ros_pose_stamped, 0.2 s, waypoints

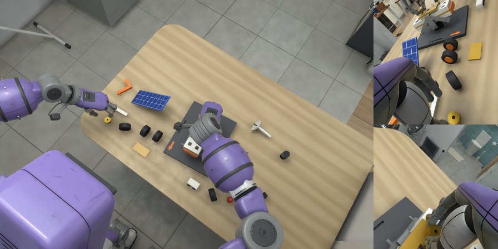R 602 -4 118, -1 -1 -100, 95 30 -1, 16, tips 17 32 124, 23 63 125, 6 64 125, -10 41 58. L 422 329 78, 1 1 -100, -64 76 0, 38, tips 15 -20 124, 24 -73 126, 6 -73 125, -10 -41 66. Base. Camera 271 -150 1058, 28 19 -94, 58 -82 0
right_pose: {position: {x: 0.6024, y: -0.0040, z: 0.1184}, orientation: {x: -0.592, y: -0.806, z: 0.005, w: 0.001}}
right_gripper: {position: 0.0163}
right_thumb: {thumb_x: 0.0167, thumb_y: 0.0320, thumb_z: 0.1239}
right_index: {index_x: 0.0231, index_y: 0.0628, index_z: 0.1247}
right_middle: {middle_x: 0.0056, middle_y: 0.0638, middle_z: 0.1249}
right_ring: {ring_x: -0.0102, ring_y: 0.0414, ring_z: 0.0581}
left_pose: {position: {x: 0.4222, y: 0.3289, z: 0.0777}, orientation: {x: -0.343, y: 0.939, z: 0.004, w: 0.006}}
left_gripper: {position: 0.0377}
left_thumb: {thumb_x: 0.0147, thumb_y: -0.0204, thumb_z: 0.1244}
left_index: {index_x: 0.0240, index_y: -0.0732, index_z: 0.1256}
left_middle: {middle_x: 0.0058, middle_y: -0.0730, middle_z: 0.1253}
left_ring: {ring_x: -0.0100, ring_y: -0.0405, ring_z: 0.0659}
base: {forward: 0.0000, left: 0.0000, turn_left: 0.000}

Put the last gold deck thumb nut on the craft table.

right_pose: {position: {x: 0.6030, y: -0.0034, z: 0.1189}, orientation: {x: -0.420, y: -0.908, z: 0.001, w: 0.003}}
right_gripper: {position: 0.0020}
right_thumb: {thumb_x: 0.0155, thumb_y: 0.0433, thumb_z: 0.1209}
right_index: {index_x: 0.0229, index_y: 0.0584, index_z: 0.1234}
right_middle: {middle_x: 0.0063, middle_y: 0.0588, middle_z: 0.1227}
right_ring: {ring_x: -0.0102, ring_y: 0.0420, ring_z: 0.0567}
left_pose: {position: {x: 0.4220, y: 0.3294, z: 0.0769}, orientation: {x: -0.344, y: 0.939, z: 0.003, w: 0.002}}
left_gripper: {position: 0.0368}
left_thumb: {thumb_x: 0.0148, thumb_y: -0.0210, thumb_z: 0.1244}
left_index: {index_x: 0.0239, index_y: -0.0726, index_z: 0.1256}
left_middle: {middle_x: 0.0057, middle_y: -0.0732, middle_z: 0.1254}
left_ring: {ring_x: -0.0100, ring_y: -0.0409, ring_z: 0.0657}
